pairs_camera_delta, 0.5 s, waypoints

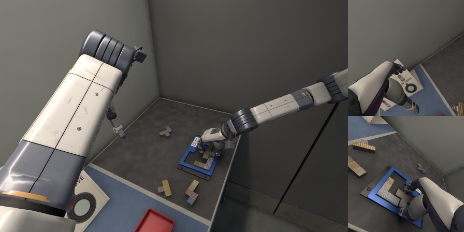R 151 155 759, 7 78 62, -88 -24 41, 38, tips 14 20 124, 23 72 125, 6 72 125, -10 43 56, -20 38 53. L -180 31 459, 6 79 60, 89 23 -40, 96, tips 15 12 123, 21 -106 124, 4 -106 125, -13 -107 122, -28 -104 102. Base. Camera 1481, -6 -79 -60

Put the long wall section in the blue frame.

R: position x=+3 y=+2 z=+2 rotation rx=+0.0 ry=+0.0 rz=+0.0 grip=-13 thumb thumb_x=+0 thumb_y=-1 thumb_z=+0 index index_x=+0 index_y=+1 index_z=+0 middle middle_x=+0 middle_y=+1 middle_z=+0 ring ring_x=+0 ring_y=+0 ring_z=+0 little little_x=+1 little_y=+0 little_z=+0 | L: position x=+0 y=+0 z=+0
